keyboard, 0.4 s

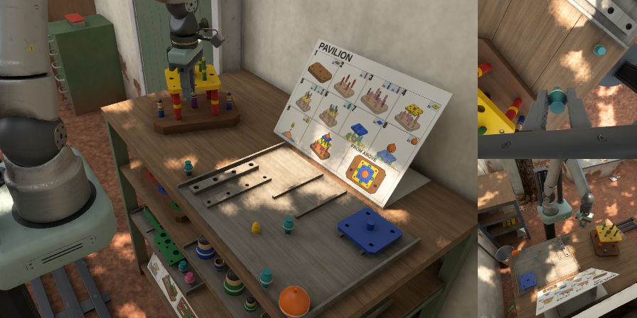R -128 477 959, 0 100 0, -27 0 -96, 23. Base. Camera 1533, 0 59 81, 100 0 0

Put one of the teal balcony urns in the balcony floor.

> d14 r45 w61 q14 x4
